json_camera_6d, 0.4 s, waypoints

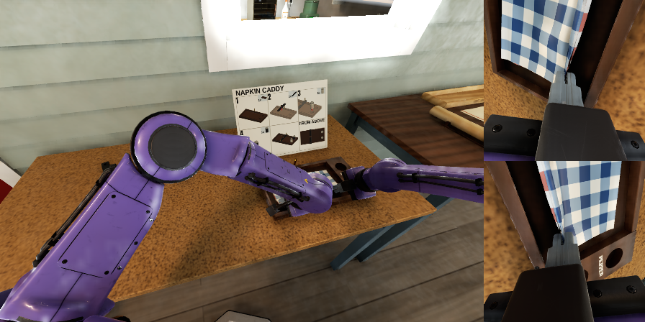R 352 100 670, -12 31 94, -23 -93 28, 2. L 143 139 630, -12 31 94, 23 93 -28, 2. Base. Camera 574, 0 -71 -70
{"right": {"position": [0.352, 0.100, 0.670], "rotation": [-0.966, 0.179, -0.187, -0.226, -0.934, 0.277], "gripper": 0.002}, "left": {"position": [0.143, 0.139, 0.630], "rotation": [0.966, -0.182, 0.185, 0.229, 0.934, -0.276], "gripper": 0.002}, "base": [0.000, 0.000, 0.000]}

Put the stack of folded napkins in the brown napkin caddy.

{"right": {"position": [0.352, 0.102, 0.670], "rotation": [-0.966, 0.180, -0.187, -0.227, -0.935, 0.273], "gripper": 0.000}, "left": {"position": [0.144, 0.142, 0.629], "rotation": [0.966, -0.184, 0.184, 0.230, 0.933, -0.275], "gripper": 0.000}, "base": [0.000, 0.000, 0.000]}
